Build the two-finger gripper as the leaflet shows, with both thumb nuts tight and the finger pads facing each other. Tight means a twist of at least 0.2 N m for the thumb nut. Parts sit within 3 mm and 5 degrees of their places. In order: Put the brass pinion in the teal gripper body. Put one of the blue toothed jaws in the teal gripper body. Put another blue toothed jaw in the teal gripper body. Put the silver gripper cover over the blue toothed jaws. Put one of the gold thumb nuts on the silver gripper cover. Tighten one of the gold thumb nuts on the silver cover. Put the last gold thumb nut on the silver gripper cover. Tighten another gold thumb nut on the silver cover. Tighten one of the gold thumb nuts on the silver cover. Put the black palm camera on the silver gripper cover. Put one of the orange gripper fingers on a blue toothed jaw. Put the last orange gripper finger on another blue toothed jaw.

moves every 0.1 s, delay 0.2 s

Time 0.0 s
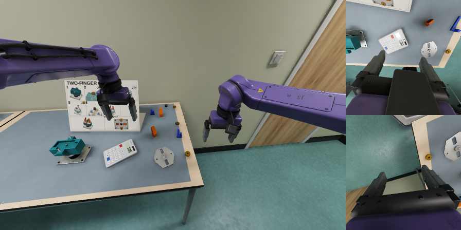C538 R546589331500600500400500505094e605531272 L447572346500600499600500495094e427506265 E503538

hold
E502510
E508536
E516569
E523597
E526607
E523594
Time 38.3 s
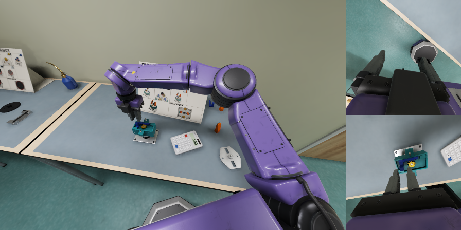C548 R456600340500600501598500479022e537540317 L360569288500600499597500525094e368553214 E485548

R510498500500502500504
R521496499500505500503
R537494498500508500500
R548494497499511500500
R555493498499512500500
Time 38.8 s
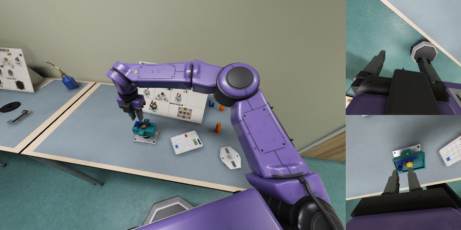C548 R460599340500600501597500476025e543538318 L360569288500600499597500525094e368553214 E485548

R556494499499513500503
R557495500500514499500
R557496501500514499500
R557495503500515499500
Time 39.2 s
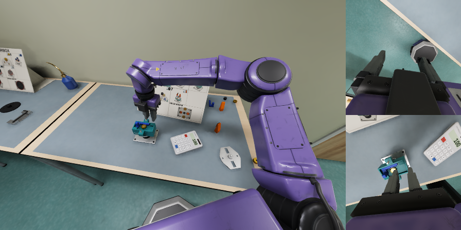C548 R476597340500600500593501464026e557536318 L360569288500600499597500525094e368553214 E485548

R556495504499515500500
R556496506499516499500
R557498506499516499500
R557499507500516499500
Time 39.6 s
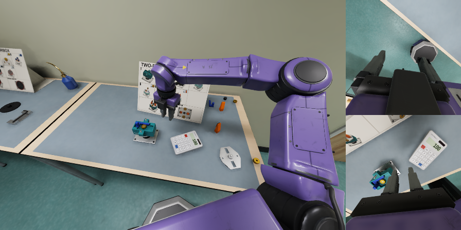C548 R495596341500600501586501449028e576535315 L360569288500600499597500525094e368553214 E485548

R557499507500516499500
R557500506500516499500
R556502505500517499500
R557503506500517499500
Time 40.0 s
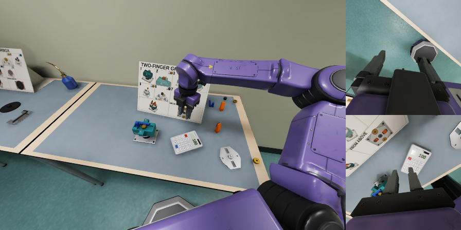C548 R517595343500600500573500431028e596539307 L360569288500600499597500525094e368553214 E485548

R558504507500517499500
R559505508499517499500
R558506510499517499500
R556506514500518499500
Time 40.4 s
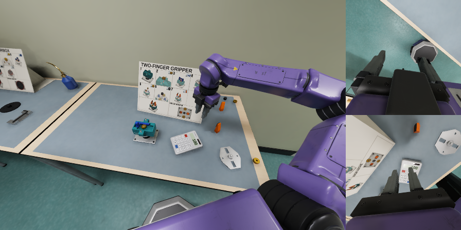C548 R537596345500600501558500418028e609545298 L360569288500600499597500525094e368553214 E485548

R553507518500520499500
R547507525500522499500
R540508533500523499500
R531509542500523499500
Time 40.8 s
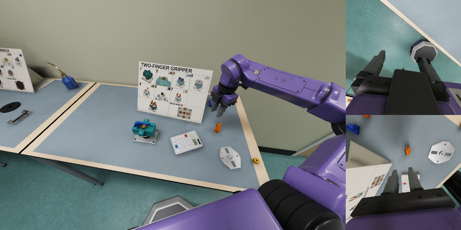C548 R555598350500600500538500408028e617552291 L360569288500600499597500525094e368553214 E485548

R524510549500522499500
R518510553500520499500
R515510554500519499500
R513511555501517500500
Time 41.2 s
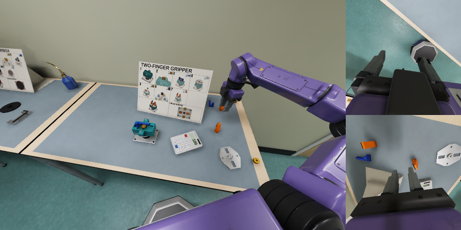C548 R565601362500600499515499401028e615551294 L360569288500600499597500525094e368553214 E485548

R512514555501516500500
R508520554502515500500
R502524550501514499500
R496525540501511500500
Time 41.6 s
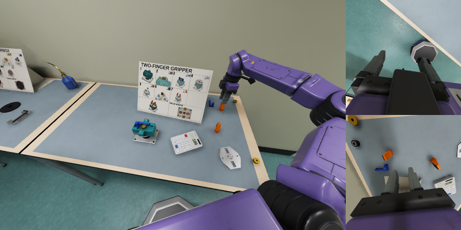C548 R571606383500600498492499400028e602549307 L360569288500600499597500525094e368553214 E485548

R493521529501507500500
R494514516502504500500
hold
hold
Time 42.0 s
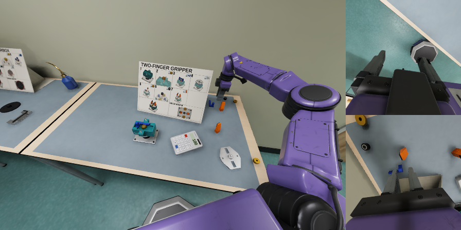C548 R570614395500600498480498402028e592553315 L360569288500600499597500525094e368553213 E485548

hold
hold
R499505502
R498510503
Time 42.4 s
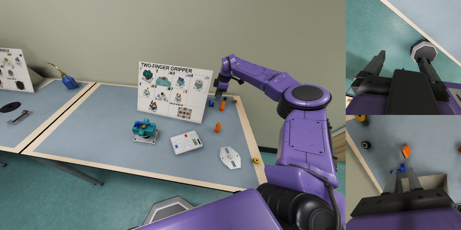C548 R570615397500600500478500402028e592553315 L360569288500600499597500525094e368553214 E485548

R497519503
R496526504
R496530503
R497530503
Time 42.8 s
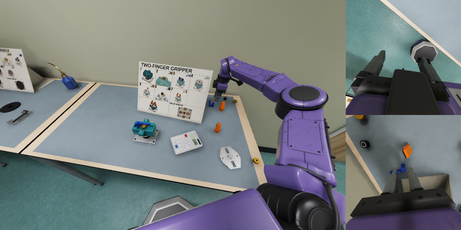C548 R569619397500600500479500402028e591555317 L360569288500600499597500525094e368553214 E485548

R498526501
R499520500
R500512500
hold
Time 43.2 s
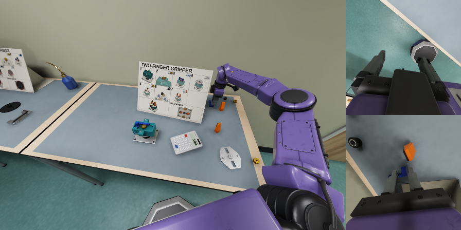C548 R568629398500600500479500402028e590559318 L360569288500600499597500525094e368553214 E485548

hold
hold
R500499499
R499499498500500500472
hold
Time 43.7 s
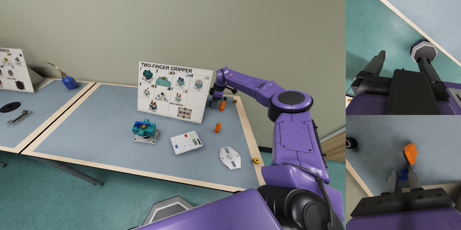C548 R568631398500600500479500402028e590560318 L360569288500600499597500525094e368553214 E485548

R500499499
hold
hold
hold
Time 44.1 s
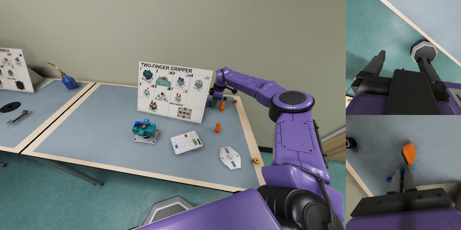C548 R568631398500600500479500402011e591560318 L360569288500600499597500525094e368553214 E485548

R500490500
R501480499
R503464498
R507455495500499500500
R509450488500498500500
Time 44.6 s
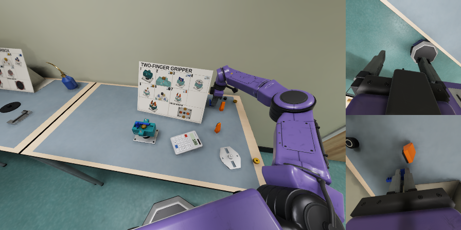C548 R568628398500600500479500402011e591558317 L360569288500600499597500525094e368553213 E485548

R510453479499495500500
R510464466499492500500
R508476455499488500500
R503484447499485500500
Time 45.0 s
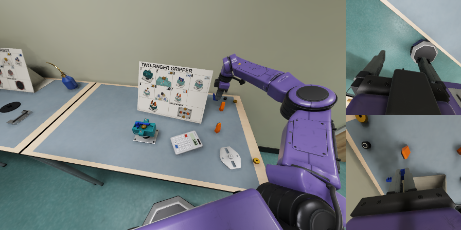C548 R571610393500600500482500402011e598550311 L360569288500600499597500525094e368553214 E485548

R496488445499483500500
R487489446499481500500
R479491448499480500500
R472491450499478499500
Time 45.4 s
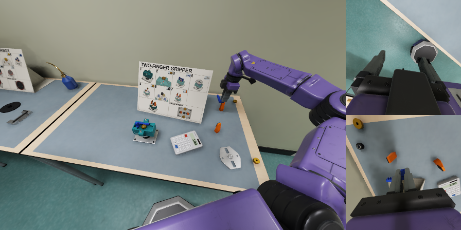C548 R571604376500600501499501400011e611550299 L360569288500600499597500525094e368553214 E485548

R468491452499477499500
R465492456499477500500
R462493460499477500500
R459495466499476500500
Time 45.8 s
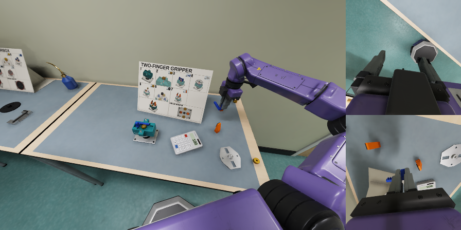C548 R563601361501600501522501402011e615551293 L360569288500600499597500525094e368553214 E485548

R455496471499476500500
R451496477499477501500
R448497480499479501500
R445498484499480501500
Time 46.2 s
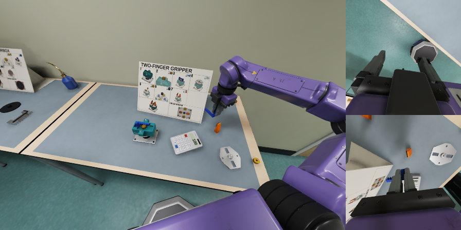C548 R547599347501600501551500414011e612547295 L360569288500600499597500525094e368553214 E485548

R443498487500482501500
R442498491500482501500
R441498494500483501500
R441499495500483501500
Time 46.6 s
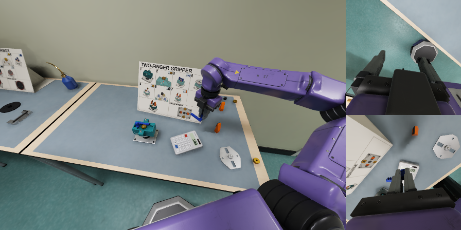C548 R529598342501600500569499428011e601540303 L360569288500600499597500525094e368553214 E485548

R441500496500484501500
R441501496500483501500
R441500496500483501500
R442500497500482501500
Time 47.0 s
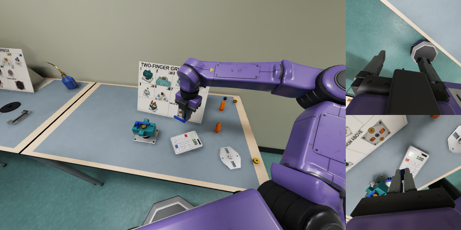C548 R509598340501600500582499443011e585535311 L360569288500600499597500525094e368553214 E485548

R442499497500482501500
R442501497500481501500
R442505497500481501500
R448514497500482501500
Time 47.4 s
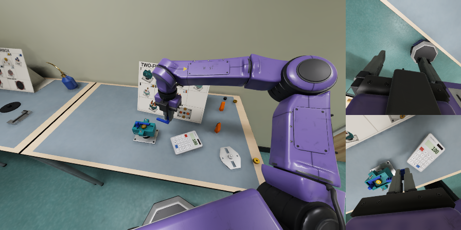C548 R489597339501600500592499462011e567534316 L360569288500600499597500525094e368553214 E485548

R456523497500485501500
R472528498500490501500
R486527499
R496519500
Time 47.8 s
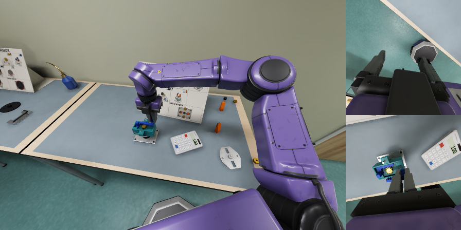C548 R472602338501600500598499481011e553537319 L360569288500600499597500525094e368553214 E485548

hold
hold
hold
R500501500
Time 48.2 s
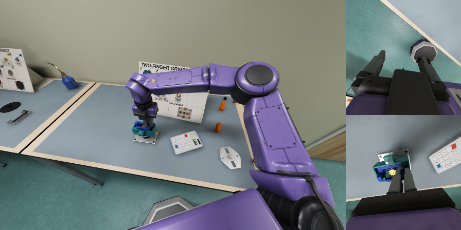C548 R470608338500600500599500483011e552540320 L360569288500600499597500525094e368553214 E485548

R500502500
R500504500
R500504500500499500500
R500505500
R500505500
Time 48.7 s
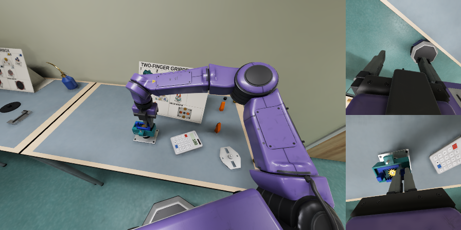C548 R470609338500600500599500483011e551540320 L360569288500600499597500525094e368553214 E485548

R501505500
R501504500
R501503500
R500503500
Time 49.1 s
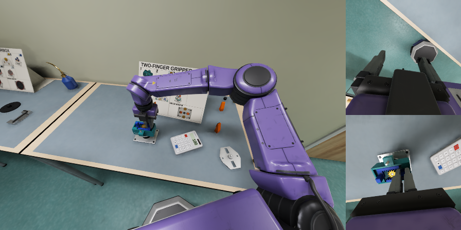C548 R470611338501600501599500484011e551541320 L360569288500600499597500525094e368553214 E485548

hold
hold
R500502500500500500514
R500502500500500500513
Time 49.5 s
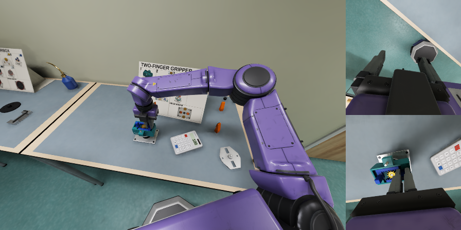C548 R470611338500600500599500484011e551541321 L360569288500600499597500525094e368553214 E485548

hold
hold
hold
hold
R500494500
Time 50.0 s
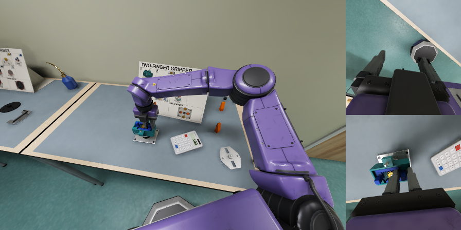C548 R470612338500600500599500484024e551541321 L360569288500600499597500525094e368553214 E485548

R500488500
R500480500
R501475499500499500500
R502472498500497500500
R503471498500494500500
